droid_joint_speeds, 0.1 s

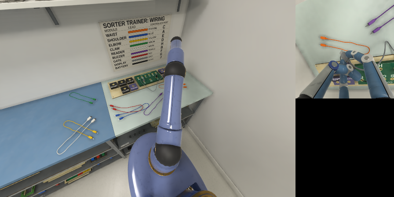R joints 33 49 -7 47 -3 85 -83, 525 -379 142, -10 -11 -99, 69 71 -15, 21, tips 0 28 103, 14 2 145, -14 3 145. Torso joints 454. Base. Camera 10 117 654, 57 -28 -77, -44 -90 0

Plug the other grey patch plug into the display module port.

[0.26, 0.37, 0.17, -0.79, 0.43, 0.33, 0.31, 0.96, 0.000, 0.000, 0.000, 0.000, 0.000, 0.000, 0.000, 0.000, 0.000, 0.000, 0.000, 0.000, 0.00]
